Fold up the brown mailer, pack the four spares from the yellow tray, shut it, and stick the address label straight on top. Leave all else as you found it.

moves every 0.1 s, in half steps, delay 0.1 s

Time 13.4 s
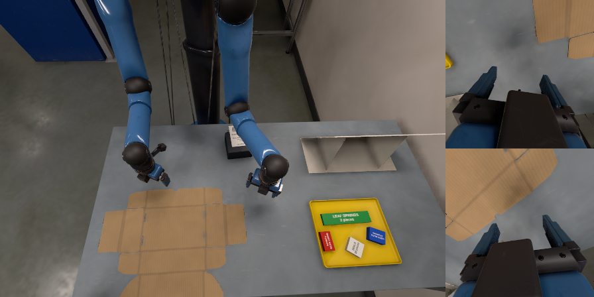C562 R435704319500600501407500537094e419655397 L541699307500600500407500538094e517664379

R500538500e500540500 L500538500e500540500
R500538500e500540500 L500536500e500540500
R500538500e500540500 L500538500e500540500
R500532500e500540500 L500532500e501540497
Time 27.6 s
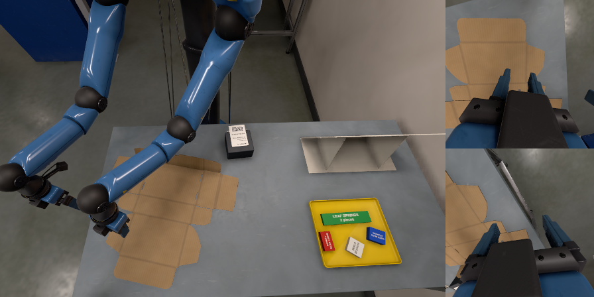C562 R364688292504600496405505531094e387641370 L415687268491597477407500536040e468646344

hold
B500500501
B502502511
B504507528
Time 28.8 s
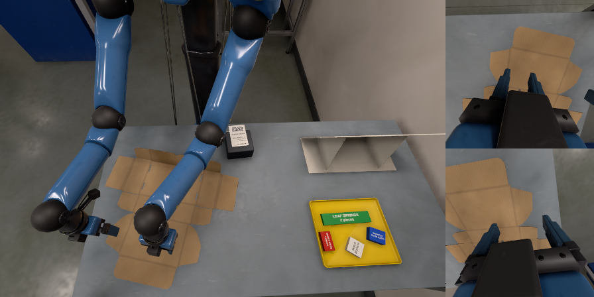C562 R399688269504600496401505513094e406641350 L454687255495597475402500518040e491646340

hold
hold
R504498498
hold
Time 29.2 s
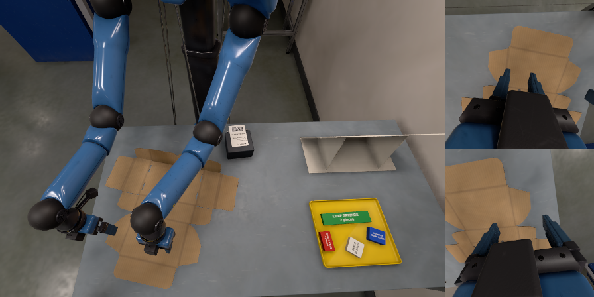C562 R399689269505600496401505513094e406641350 L454687255495597476402500518040e491646340

hold
hold
hold
R502506499 L502506499
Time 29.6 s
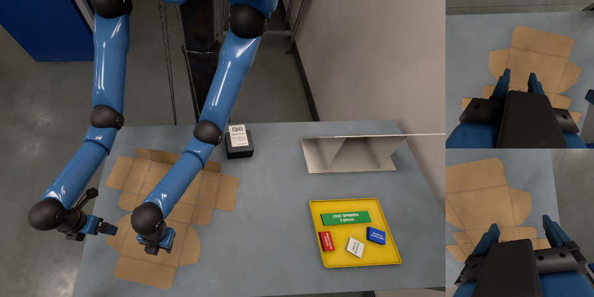C562 R399688269505600496401505513094e406641350 L454687255496597475402500518040e491646340

R502518499e500518500 L502518499e500518500
R501534502e500536500 L501534502e500536500
R500546500e500544500 L500546500e501544502
R500550500e500542500 L499550498e501542502
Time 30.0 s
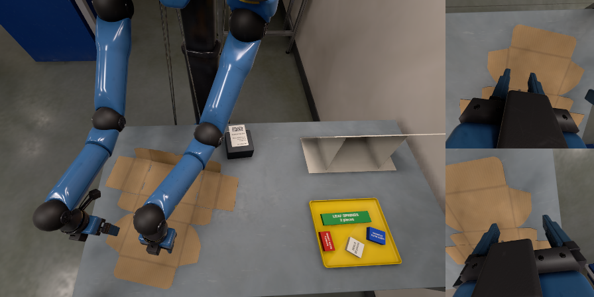C562 R399694269505600496401505513094e406647350 L454693255495597476402500518040e491652340

R500542500e500542500 L500544500e500540500
R500538500e500540500 L501540502e500540500
R500536500e500540500 L501536502e500540500
R501538502e500540500 L500538500e500540500
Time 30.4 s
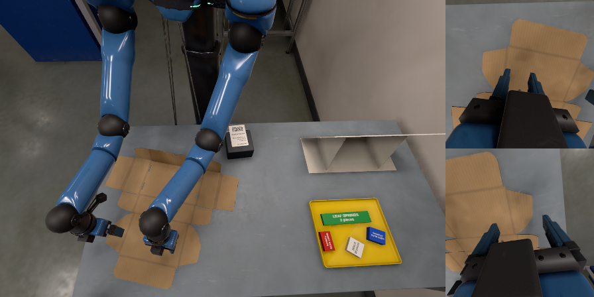C562 R399704269505600496401505513094e406656350 L454703255496597476402500518040e491662340

R500534500e500540500 L500532500e499538498
R500522500e499532498 L500520500e499532498
hold
hold
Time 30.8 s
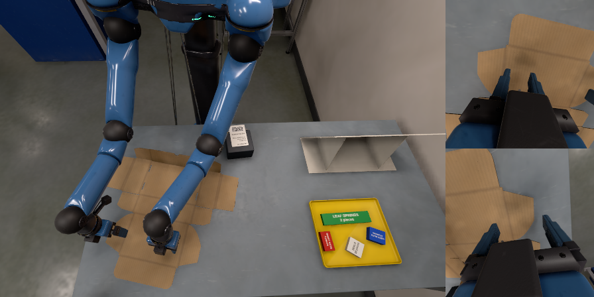C562 R399710269505600496401505513094e406662350 L454709255496597476402500518040e491668340

hold
hold
hold
R500512500502500499500 L499514503502500499500
